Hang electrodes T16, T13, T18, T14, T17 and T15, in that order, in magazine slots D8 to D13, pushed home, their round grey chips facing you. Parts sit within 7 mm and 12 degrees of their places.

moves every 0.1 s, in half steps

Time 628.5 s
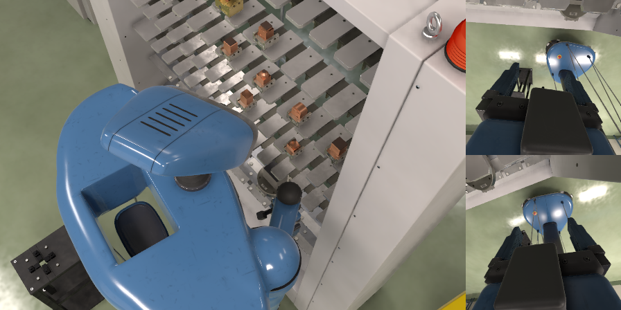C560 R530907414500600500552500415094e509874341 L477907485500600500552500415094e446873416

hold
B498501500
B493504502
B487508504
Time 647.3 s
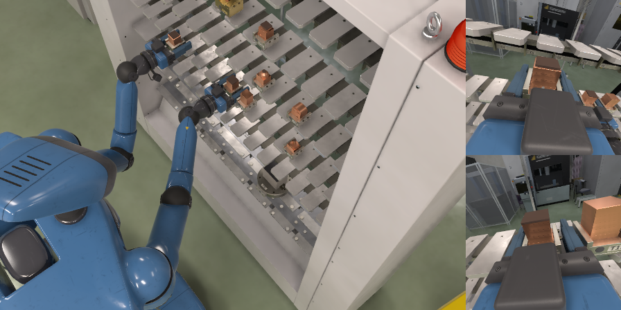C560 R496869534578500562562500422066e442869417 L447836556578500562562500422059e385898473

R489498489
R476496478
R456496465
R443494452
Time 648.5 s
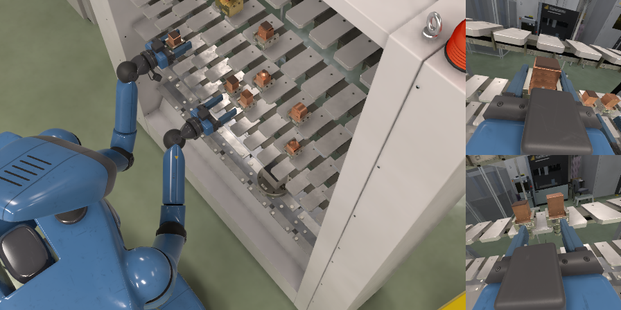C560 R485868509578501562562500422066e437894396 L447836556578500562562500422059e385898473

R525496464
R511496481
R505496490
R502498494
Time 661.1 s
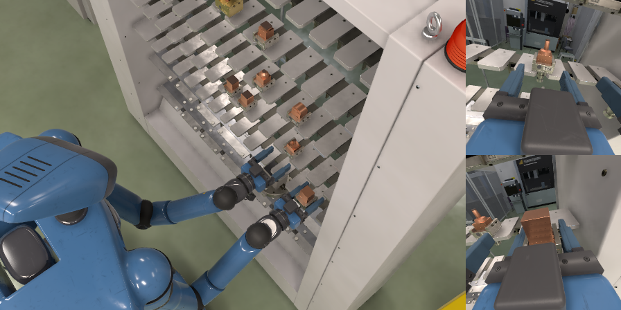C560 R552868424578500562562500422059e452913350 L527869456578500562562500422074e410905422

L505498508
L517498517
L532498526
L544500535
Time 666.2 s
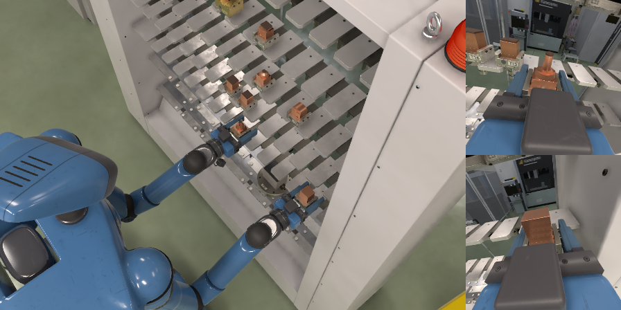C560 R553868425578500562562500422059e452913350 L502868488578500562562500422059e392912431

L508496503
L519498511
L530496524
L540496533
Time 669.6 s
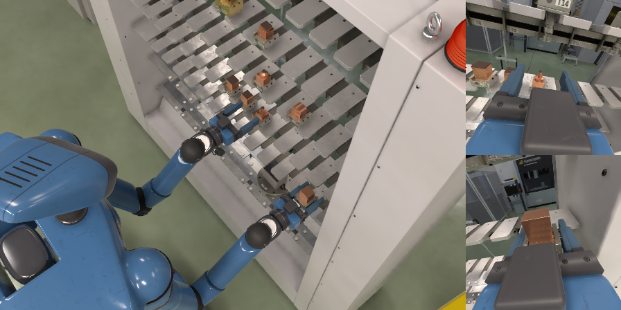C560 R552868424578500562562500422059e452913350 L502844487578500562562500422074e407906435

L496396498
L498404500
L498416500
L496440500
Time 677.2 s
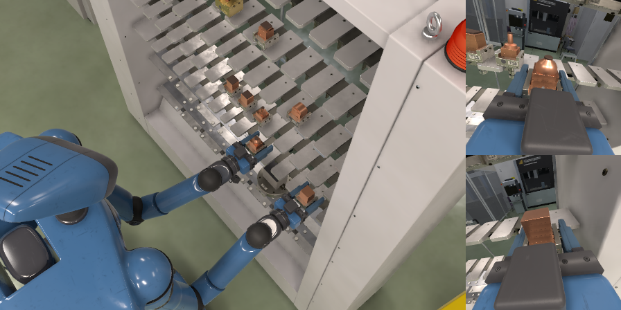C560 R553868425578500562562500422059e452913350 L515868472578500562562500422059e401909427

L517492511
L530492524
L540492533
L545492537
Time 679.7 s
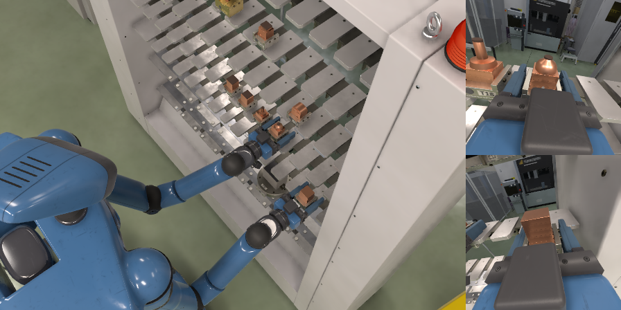C560 R552868424578500562562500422059e452913350 L533869486578500562562500422066e416901434

L473496480
L456494467
L441494454
L436496447
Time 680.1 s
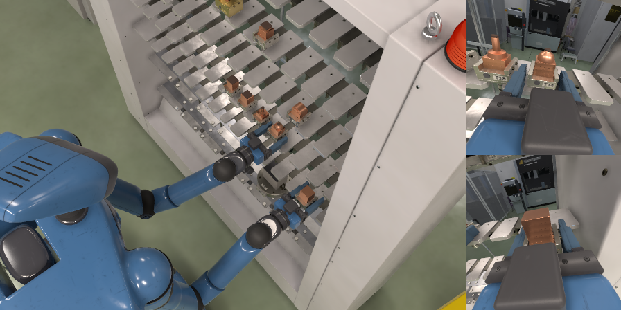C560 R553868424578500562562500422059e452913350 L525869480578500562562500422066e409906430

R494494500 L435496451500500500528
R487494511 L446496472
R476496528 L458496499
R456496551 L450496522
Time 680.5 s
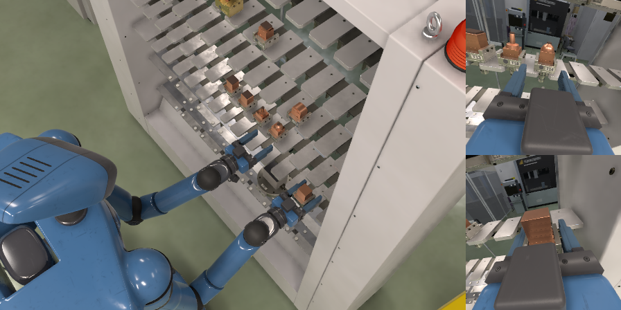C560 R550868427578500562562500422059e451913351 L513868473578501562562500422066e399910428

R441496572 L437496540
R432494579 L428494549
R430492579 L426494549
R434494573 L431494541
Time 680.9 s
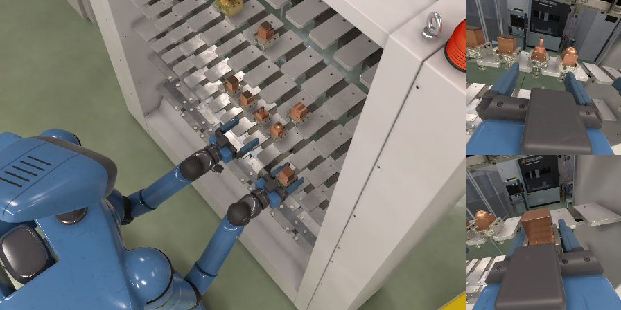C560 R536868444579500562562500421059e449912356 L498868484579501562562500421094e389913429

R445494564 L442494532
R463494543 L455496517
R478494524 L468498504
R489496511 L482498497
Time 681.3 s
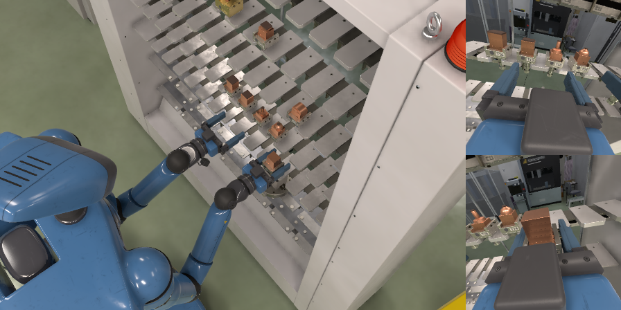C560 R528868455578500562562500422059e448911361 L488867488579501562562500421094e382914428

hold
R496494500
L498498500
hold
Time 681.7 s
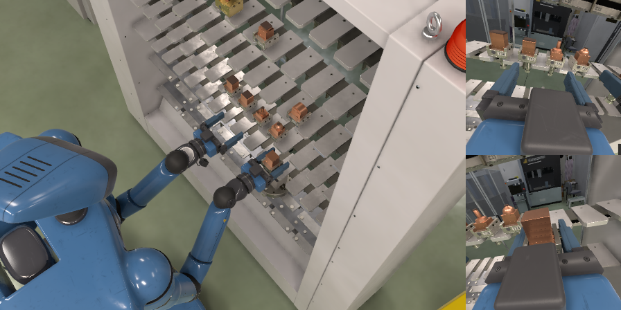C560 R527868456578500562562500422059e448911361 L487867488578501562562500422094e381914428

hold
R498496498
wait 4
R500496500
hold
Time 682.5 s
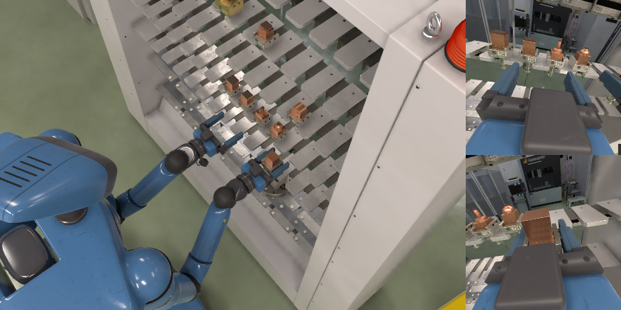C560 R527868456578500562562500422059e448911361 L487867488578501562562500422094e381914428

hold
hold
R508496505
R519496513
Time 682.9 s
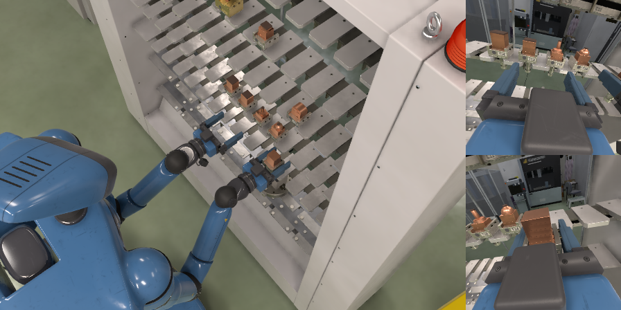C560 R529868457578500562562500422059e449911362 L487867488578500562562500422094e381914428

R532496526
R542494535
R547494540
R547494538
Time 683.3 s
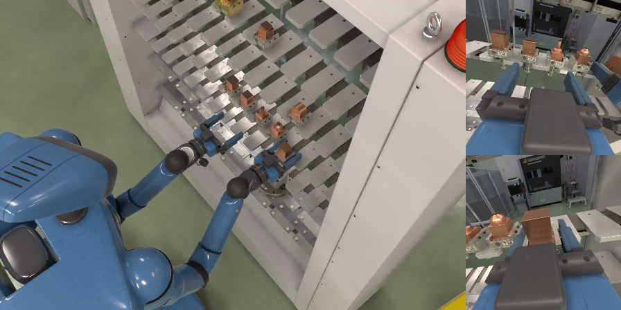C560 R539868465578500562562500422059e454908369 L487867488578501562562500422094e381914428

R540496531
R528496524
R519498515
R511498509
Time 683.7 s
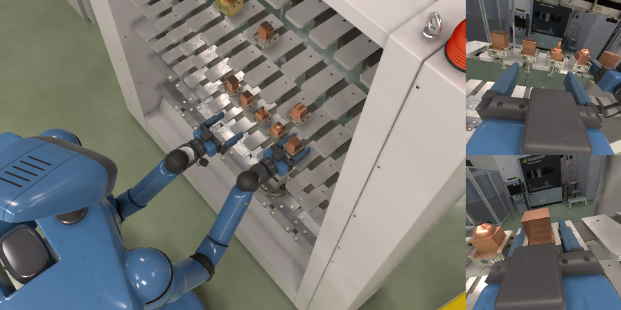C560 R546869470578500562562500422059e459904374 L487867488578501562562500422094e381914428

R504500504
R502502504500500500514
R502502504500500500507
hold
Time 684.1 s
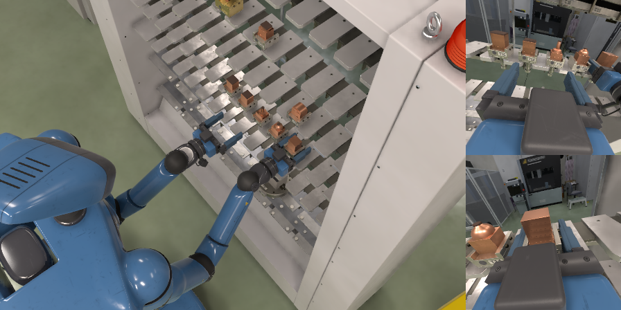C560 R546869470578499562562500422059e460904374 L487867488578500562562500422094e381914428

hold
R502504504
hold
hold
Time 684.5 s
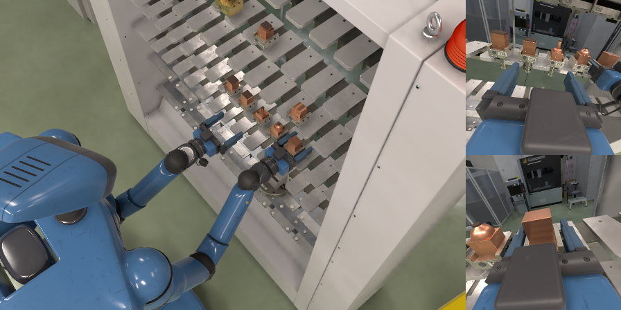C560 R546869471578500562562500422066e460904375 L487867488578500562562500422094e381914428

hold
R487500489
R474498478
R456496465
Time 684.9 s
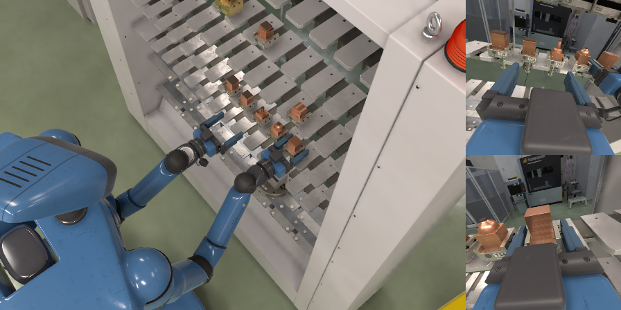C560 R542869468578500562562500422066e458905373 L487867488578501562562500422094e381914428

R445496456500500500500
R439496451
R441494454500500500508
R460484467
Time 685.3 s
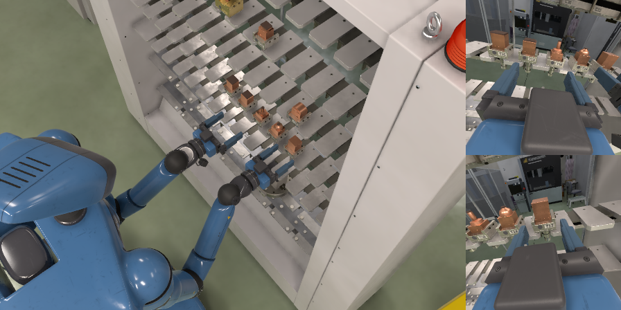C560 R529868458578500562562500422066e450910364 L487867488578500562562500422094e381914428

R479466482
R492438493
R498414498
R500402498
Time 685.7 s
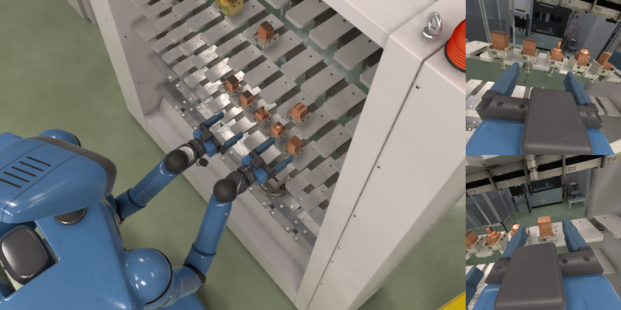C560 R528853456578500562562500422074e452909368 L487867488578500562562500422094e381914428

R500398498
R500396500
R498398500
R498406500
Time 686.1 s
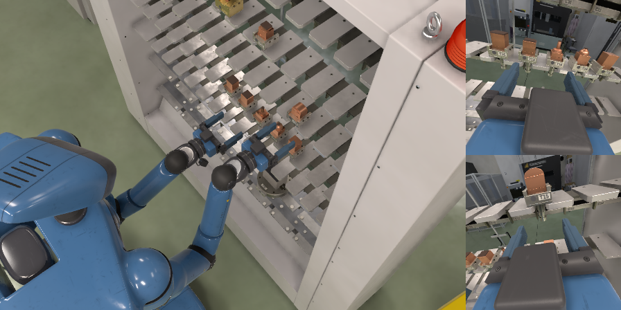C560 R528830456578500562562500422074e460900382 L487867488578500562562500422094e381914428

R498416500
R498440500
R500466500
R500484500
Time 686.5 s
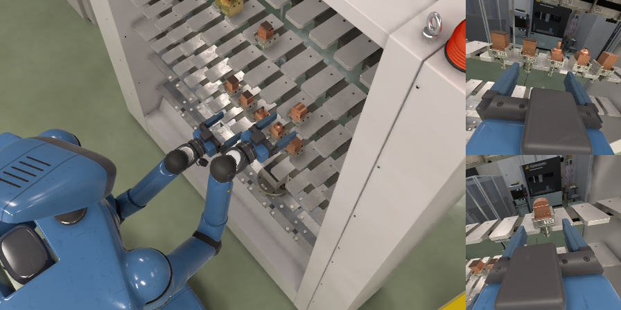C560 R527819456578500562562500422074e465892391 L487867488578500562562500422094e381914428

R500494498
hold
hold
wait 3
R502500502
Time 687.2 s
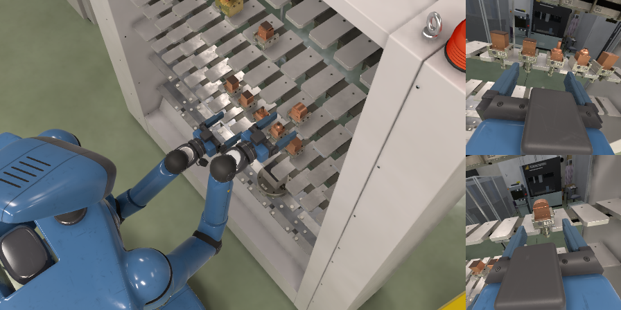C560 R527818456578500562562500422074e466891392 L487867488578500562562500422094e381914428

hold
hold
hold
R508498507
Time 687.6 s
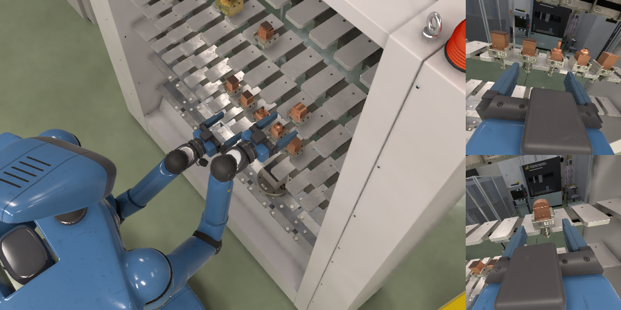C560 R528819457578500562562500422074e466891392 L487867488578500562562500422094e381914428

R519498515
R534500527
R546502535
R549502540
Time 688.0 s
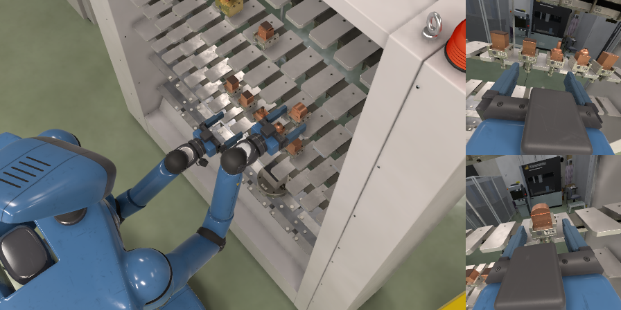C560 R536819463578500562562500422074e469889393 L487867488578500562562500422094e381914428

R547500540
R540500533
R530500524
R519500515
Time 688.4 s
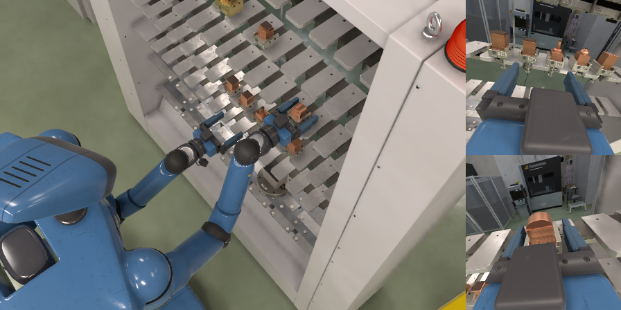C560 R545819470578500562562500422074e473884395 L487867488578500562562500422094e381914428

R509500509
hold
R500500500
R500500500500500500466
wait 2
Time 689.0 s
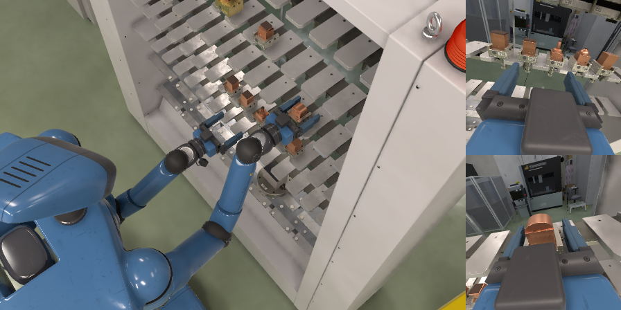C560 R546819471578500562562500422074e474884395 L487867488578500562562500422094e381914428

hold
hold
hold
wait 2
R496494498
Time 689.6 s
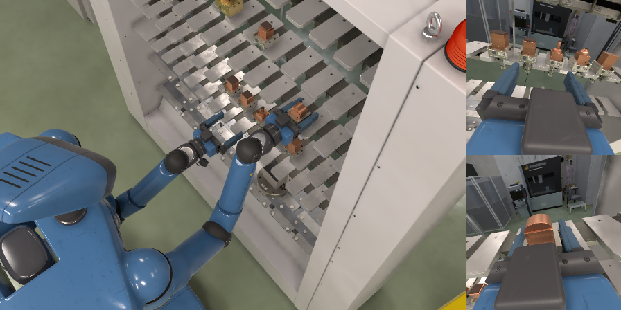C560 R546819471578500562562500422059e474884395 L487867488578500562562500422094e381914428

R494488496
R483488489
R470488478
R456490465
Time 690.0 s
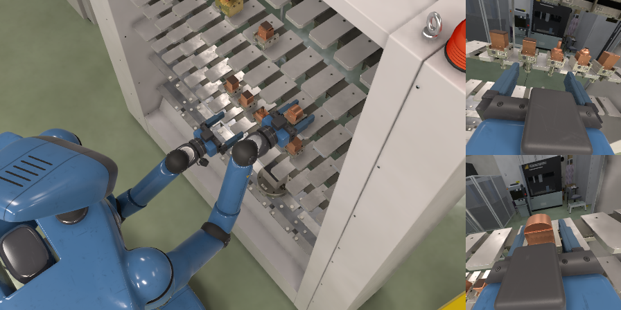C560 R542819468578501562562500422059e472885395 L488868488578501562562500422094e381914428

R449488456
R445490452
R447490454
R464502465
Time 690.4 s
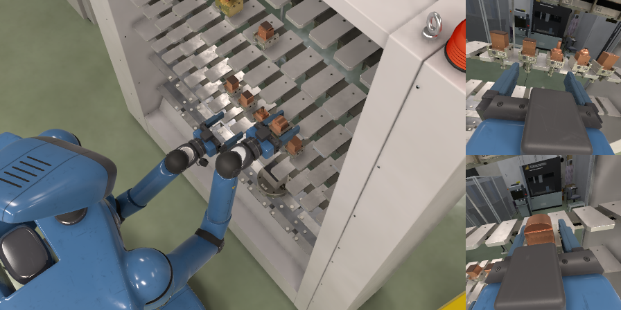C560 R530818458578500562562500422059e467890392 L487867488578500562562500422094e381914428

R484520475
R502544476
R512564473
R518574471
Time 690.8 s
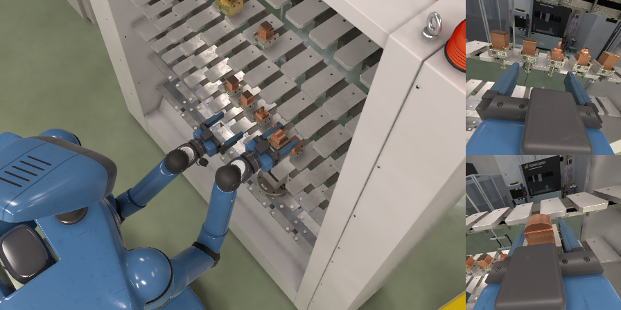C560 R531831453578500562562500422059e464898384 L487867488578501562562500422094e381914428

R518580469
R518582469
R518582471
R520582473
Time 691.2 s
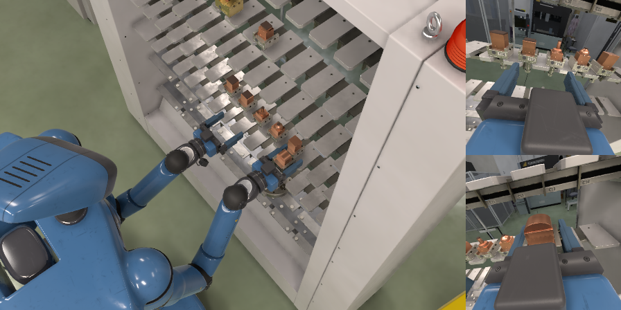C560 R536850447578500562562500422059e457907368 L487867488578501562562500422094e381914428

R520580473
R518572473
R514560477
R507538484
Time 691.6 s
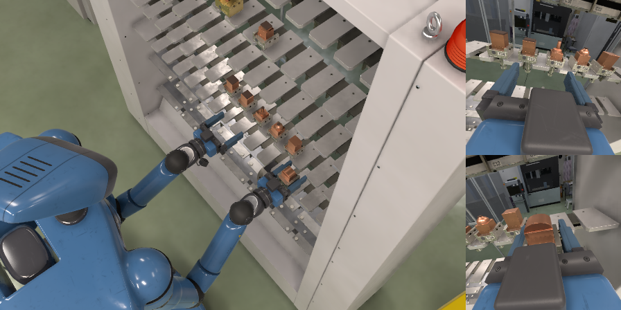C560 R540866441578500562562500422059e451912356 L487867488578501562562500422094e381914428

R503518492
R500504498
R500498500
R498496498
hold
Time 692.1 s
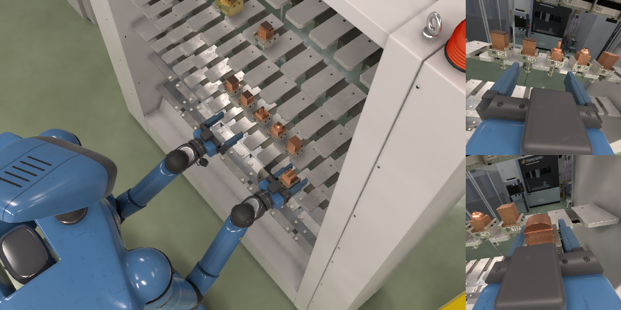C560 R541868441578500562562500422059e450912355 L487867488578501562562500422094e381914428

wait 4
R496494500
hold
hold
hold
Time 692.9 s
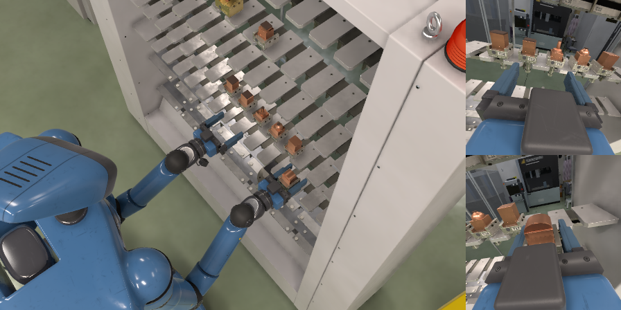C560 R540868441578500562562500422059e450912355 L487867488578501562562500422094e381914428

R508494505
R519494513
R532494526
R542496535
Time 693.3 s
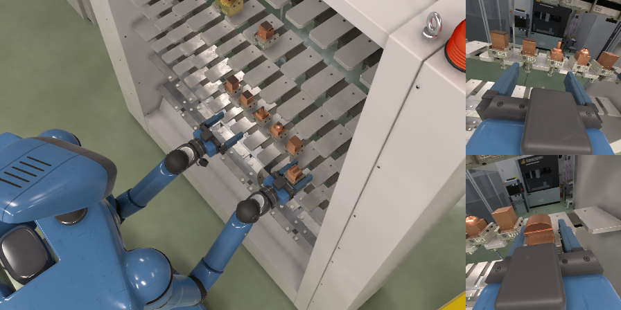C560 R546868445578500562562500422059e453911358 L487867488578501562562500422094e381914428

R545496539
R545494539
R538494533
R528496524
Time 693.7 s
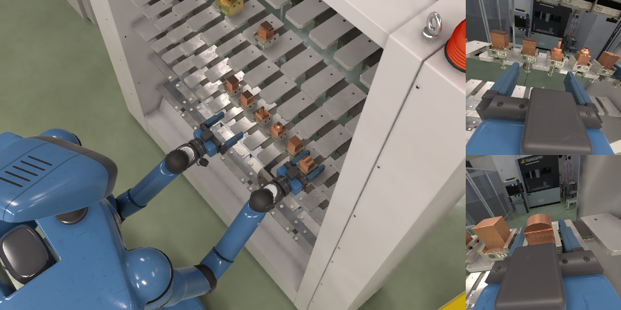C560 R556868454578500562562500422059e461907366 L488867488578501562562500422094e381914428

R517498515
R509498509
R506500502
R502502500500500500514
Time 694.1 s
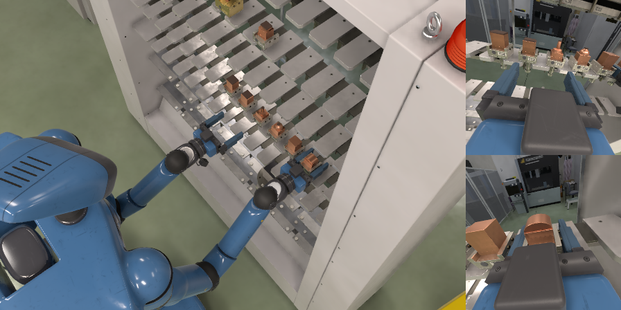C560 R559869455578500562562500422059e463906368 L487867488578500562562500422094e381914428

R502500500500500500507
hold
hold
hold
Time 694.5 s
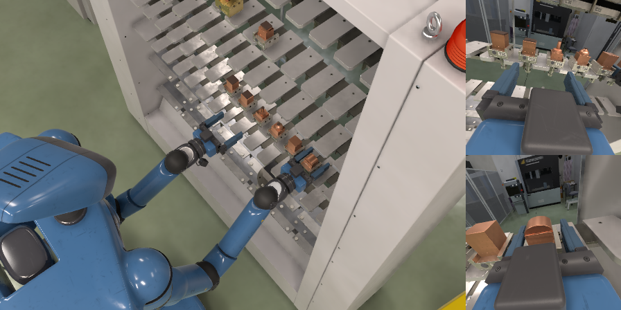C560 R559868456578500562562500422066e464905368 L487867488578500562562500422094e381914428

R500506500
R498504500
hold
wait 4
R502502500
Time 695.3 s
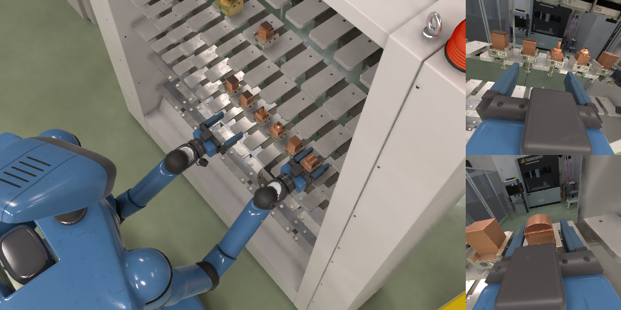C560 R559869456578500562562500422066e464905368 L487867488578500562562500422094e381914428

hold
hold
hold
R493498491
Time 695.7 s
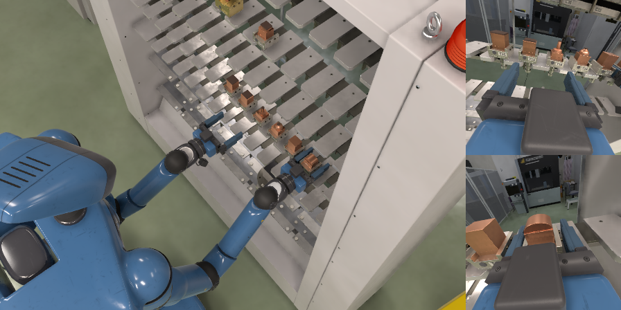C560 R559869455578500562562500422066e464905368 L487867488578500562562500422094e381914428

R479496482
R460494469
R443496456
R430498445
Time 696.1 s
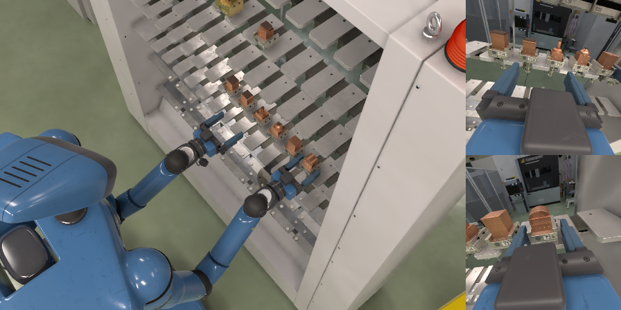C560 R549869447578500562562500422066e458909362 L487867488578500562562500422094e381914428

R422500438500500500528
R424500438
R434498443
R453498460
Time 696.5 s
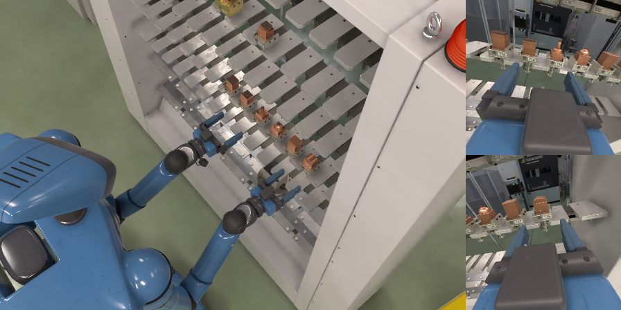C560 R533869434578501562562500422069e445914350 L487867488578500562562500422094e381914428

R472500478
R487500489
hold
hold
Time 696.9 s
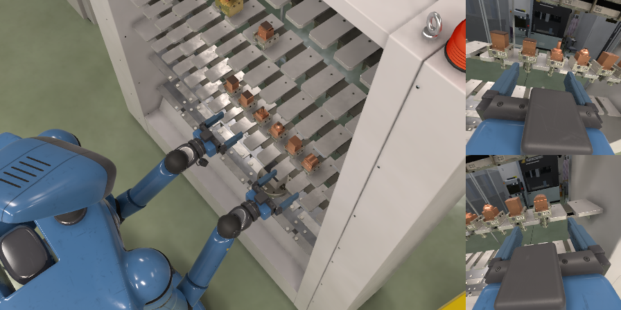C560 R531869432578501562562500422094e442915346 L487867488578500562562500422094e381914428

hold
hold
hold
hold
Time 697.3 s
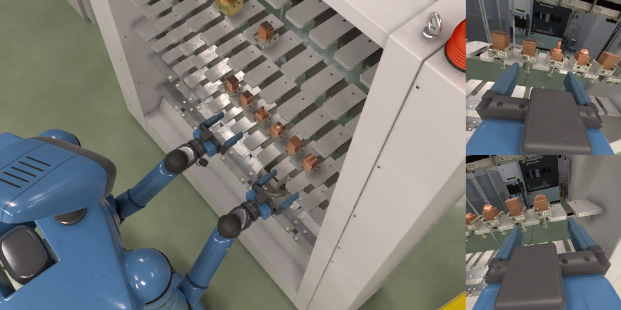C560 R531869432578500562562500422094e442915346 L487867488578500562562500422094e381914428

hold
hold
hold
hold
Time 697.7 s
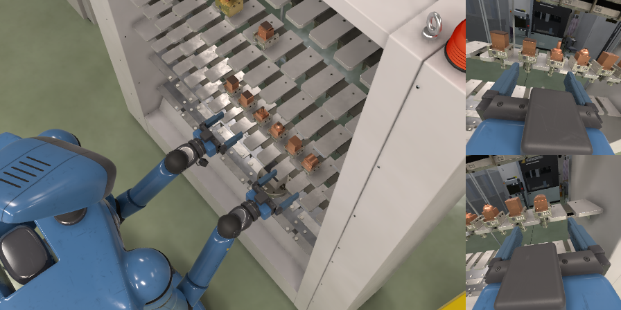C560 R531869432578500562562500422094e442915346 L487867488578500562562500422094e381914428

done
